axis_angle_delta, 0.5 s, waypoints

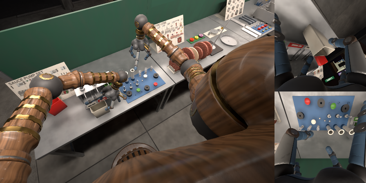R 736 -410 1086, 0 0 -100, 68 73 0, 70, tips 0 -45 179, 145 0 159, 0 44 178, -146 0 157. L 570 2 929, -3 65 -76, -100 -4 1, 84, tips 0 51 179, 146 0 157, 0 -52 179, -146 0 157. Base. Camera 99 -36 1772, 45 -25 -86, -48 -88 0

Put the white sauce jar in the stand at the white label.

right position: 0.0 0.0 0.0; gripper: 7.0; thumb: 0.0 0.0 0.0; index: 0.2 0.0 -0.1; middle: 0.0 0.0 0.0; ring: 0.0 0.0 0.0
left position: -0.1 0.0 -1.0; rotation: -0.65 -0.63 -0.42 0.3; gripper: 4.0; thumb: 0.0 -1.5 0.0; index: 0.0 0.0 0.0; middle: 0.0 1.7 0.0; ring: 0.0 0.0 0.0
base: 0.0 0.0 0.0
